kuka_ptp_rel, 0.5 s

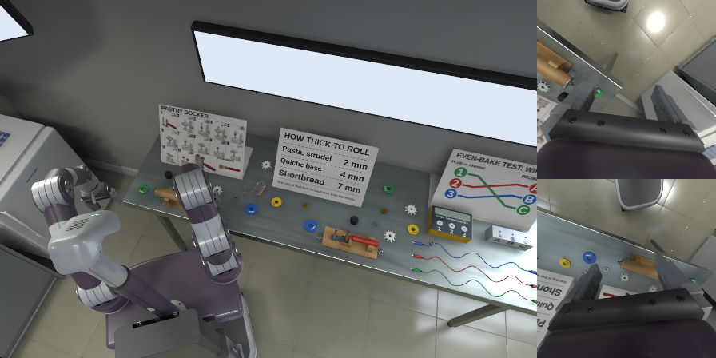R joints -7 0 17 131 0 32 7, 314 -156 249, 0 0 -100, 0 100 0, 94. L joints 7 28 18 97 0 37 -7, 462 239 191, 0 0 -100, 0 100 0, 94. Torso joints 830. Base. Camera -332 -272 1474, 49 -11 -86, -25 -97 -2

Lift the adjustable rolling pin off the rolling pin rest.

R: PTP_REL {A1 -0.08, A2 -0.61, A3 0.02, A4 0.61, A5 -0.03, A6 -0.16, A7 0.10}
L: PTP_REL {A1 0.04, A2 -0.64, A3 0.17, A4 0.70, A5 0.02, A6 -0.37, A7 -0.06}
SET_base({forward 47.3, left 26.7, turn_left -10.36})
